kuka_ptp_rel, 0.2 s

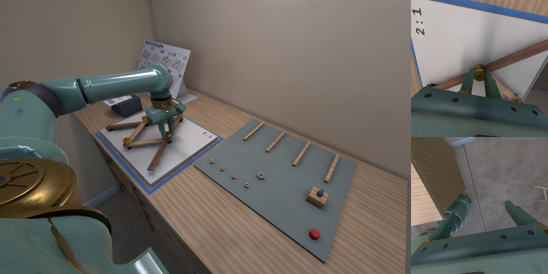R joints 169 83 -133 107 163 -146 82, 381 -469 1098, 0 0 -100, 0 -100 0, 110. L joints 85 85 -77 98 122 -106 -48, 429 513 912, 0 -1 -100, -100 7 0, 23. Torso joints 265. Base. Camera 159 59 1311, 56 53 -63, 69 -73 0

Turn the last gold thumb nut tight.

L: PTP_REL {A1 -1.55, A2 -0.06, A3 1.69, A4 0.01, A5 0.10, A6 -0.34, A7 -22.99}
L: GRIP(18.6)
